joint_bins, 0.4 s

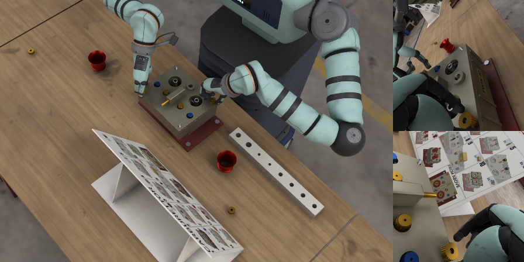R joints 50 44 -36 126 77 -107 75, 461 -99 923, 0 0 -100, 89 46 0, 20, tips 12 16 104, 13 62 105, 5 36 62. L joints 56 56 -47 136 92 -80 34, 354 68 921, 0 0 -100, -29 96 0, 14, tips 13 -21 104, 13 -58 105, 5 -37 62. Torso joints 220. Base. Camera 1057 512 2143, -42 -29 -86, -65 76 6

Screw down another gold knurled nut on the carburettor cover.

128 128 128 128 128 128 128 65 128 128 128 128 128 128 128 128 128 128 128 128 128 128 128 128 27 127 125 129 128 132 128 128 128 128 128 128 128 128
